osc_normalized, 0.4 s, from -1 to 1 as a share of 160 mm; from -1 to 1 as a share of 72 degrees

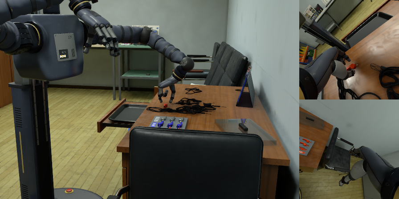R 471 -236 1116, 0 0 -100, 100 0 0, 96, tips 15 -12 123, 21 106 124, 4 106 125, -13 107 122, -28 104 102. L 397 431 797, 0 -1 -100, 96 29 0, 19, tips 15 -23 124, 15 -71 126, 6 -43 74, -10 -40 66, -21 -39 60. Base. Camera 1122 -1148 1234, -45 86 -24, 89 46 1

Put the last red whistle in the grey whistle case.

[0.000, 0.000, 0.000, 0.000, 0.000, 0.000, -1.00, 0.000, 0.000, 0.000, 0.000, 0.000, 0.000, 0.000, 0.000, 0.000, 0.000, 0.000, 0.000, 0.000, 0.000, 0.000, -0.003, 0.003, -0.081, 0.000, 0.000, 0.000, 0.61, 0.000, 0.000, 0.000, 0.000, 0.000, 0.000, 0.000, 0.000, 0.000, 0.000, 0.000, 0.000, 0.000, 0.000, 0.000, 0.000, 0.000, 0.000]
